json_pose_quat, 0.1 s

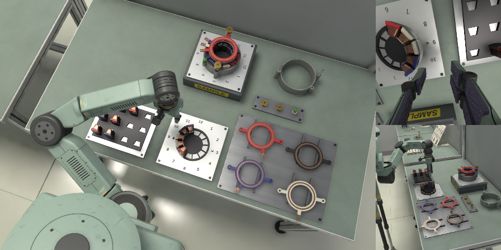R 588 4 130, 1 0 -100, 20 98 0, 42. Base. Camera 243 -183 1193, 30 10 -95, 32 -95 0
{"arm": {"position": [0.588, 0.004, 0.130], "rotation": [0.003, 0.098, 0.995, 0.000], "gripper": 0.042}, "base": [0.000, 0.000, 0.000]}

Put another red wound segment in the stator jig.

{"arm": {"position": [0.589, 0.042, 0.130], "rotation": [-0.001, -0.124, 0.992, -0.001]}}
